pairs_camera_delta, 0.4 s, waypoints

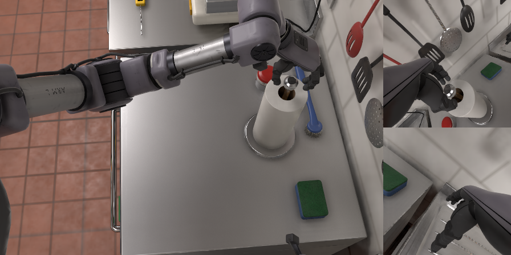R 305 344 941, 0 43 90, 100 -7 3, 96, tips 15 -12 123, 26 105 124, 5 106 125, -16 106 122, -40 102 103. L 223 -101 905, -1 43 90, -100 -9 4, 48, tips 15 -15 125, 23 -79 126, 5 -78 126, -11 -41 64, -27 -38 58. Camera 1983, -1 -43 -90

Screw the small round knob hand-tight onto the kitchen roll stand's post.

R: position x=+0 y=+0 z=+0 rotation rx=+0.0 ry=+0.1 rz=+0.0 | L: position x=+1 y=-1 z=+0 rotation rx=+0.2 ry=-21.6 rz=-46.7 grip=-1 thumb thumb_x=+0 thumb_y=+0 thumb_z=+0 index index_x=+0 index_y=+1 index_z=+0 middle middle_x=+0 middle_y=+0 middle_z=+0 ring ring_x=+0 ring_y=+1 ring_z=+2 little little_x=+0 little_y=+0 little_z=+0
